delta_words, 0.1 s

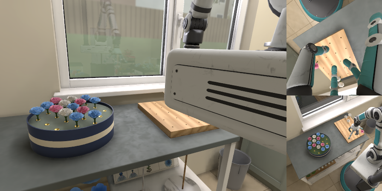R 178 162 658, -3 100 2, -52 -3 85, 56, tips 0 -36 147, 113 -36 129, 21 29 147, -21 29 147, -110 -36 132. Base. Camera 347, 1 28 96, 100 -3 0

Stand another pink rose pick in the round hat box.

R right 44 down 2 away 15 cw 3t500500500i500500500m499500500r500500500l496499496
